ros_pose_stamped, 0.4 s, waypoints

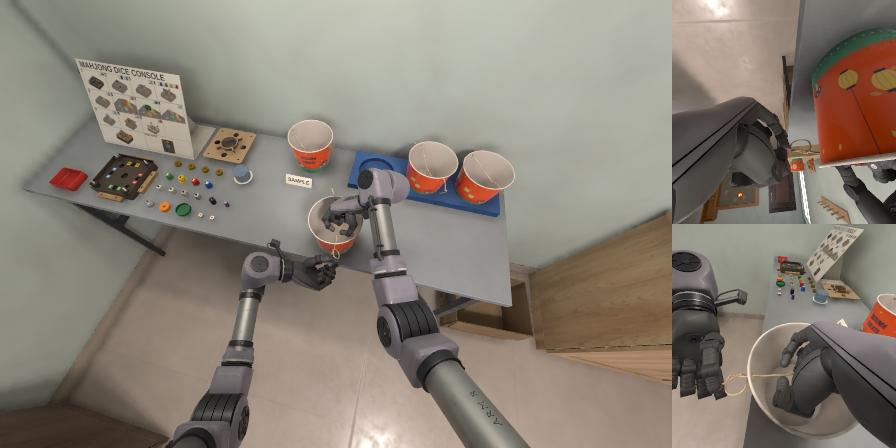R 556 -3 915, -43 18 -89, 53 84 -9, 5, tips 16 32 108, 22 60 110, 5 44 74, -11 40 66, -27 37 59. L 469 -7 909, 32 -93 20, 29 29 91, 0, tips 14 -42 108, 21 -48 109, 5 -45 63, -12 -43 56, -28 -40 51. Base. Head 0 62. Camera 224 0 1595, 47 0 -88, 0 -100 0
right_pose: {position: {x: 0.5556, y: -0.0028, z: 0.9148}, orientation: {x: -0.281, y: -0.930, z: -0.024, w: 0.236}}
right_gripper: {position: 0.0048}
right_thumb: {thumb_x: 0.0156, thumb_y: 0.0321, thumb_z: 0.1084}
right_index: {index_x: 0.0221, index_y: 0.0602, index_z: 0.1097}
right_middle: {middle_x: 0.0050, middle_y: 0.0436, middle_z: 0.0741}
right_ring: {ring_x: -0.0113, ring_y: 0.0399, ring_z: 0.0659}
right_little: {little_x: -0.0270, little_y: 0.0372, little_z: 0.0595}
left_pose: {position: {x: 0.4690, y: -0.0073, z: 0.9090}, orientation: {x: 0.594, y: 0.219, z: -0.018, w: 0.774}}
left_gripper: {position: 0.0000}
left_thumb: {thumb_x: 0.0137, thumb_y: -0.0421, thumb_z: 0.1078}
left_index: {index_x: 0.0210, index_y: -0.0484, index_z: 0.1091}
left_middle: {middle_x: 0.0050, middle_y: -0.0448, middle_z: 0.0629}
left_ring: {ring_x: -0.0118, ring_y: -0.0433, ring_z: 0.0556}
left_little: {little_x: -0.0277, little_y: -0.0399, little_z: 0.0509}
base: {forward: 0.0000, left: 0.0000, turn_left: 0.000}
head: {pan: 0.001, tilt: 1.083}

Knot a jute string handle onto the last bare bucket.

right_pose: {position: {x: 0.5521, y: -0.0008, z: 0.9057}, orientation: {x: -0.281, y: -0.930, z: -0.023, w: 0.236}}
right_gripper: {position: 0.0047}
right_thumb: {thumb_x: 0.0157, thumb_y: 0.0320, thumb_z: 0.1085}
right_middle: {middle_x: 0.0050, middle_y: 0.0437, middle_z: 0.0739}
right_ring: {ring_x: -0.0115, ring_y: 0.0401, ring_z: 0.0653}
right_little: {little_x: -0.0275, little_y: 0.0371, little_z: 0.0596}
left_pose: {position: {x: 0.4696, y: -0.0076, z: 0.9092}, orientation: {x: 0.594, y: 0.219, z: -0.017, w: 0.774}}
left_thumb: {thumb_x: 0.0160, thumb_y: -0.0486, thumb_z: 0.1043}
left_index: {index_x: 0.0200, index_y: -0.0420, index_z: 0.1050}
left_ring: {ring_x: -0.0116, ring_y: -0.0434, ring_z: 0.0556}
left_little: {little_x: -0.0275, little_y: -0.0400, little_z: 0.0508}
base: {forward: 0.0000, left: 0.0001, turn_left: 0.000}
